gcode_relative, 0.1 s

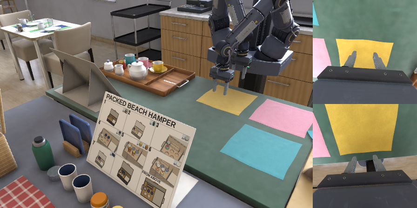R 293 62 104, 0 0 -100, -2 -100 0, 50. L 501 57 92, 0 0 -100, -3 -100 0, 51. Base. Camera 1592 557 711, -65 -56 -51, -64 77 -3

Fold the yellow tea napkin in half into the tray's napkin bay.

T1 G91 G1 X-0.2 Y-0.3 Z-11.9
T2 G91 G1 X0.1 Y-0.4 Z-12.3
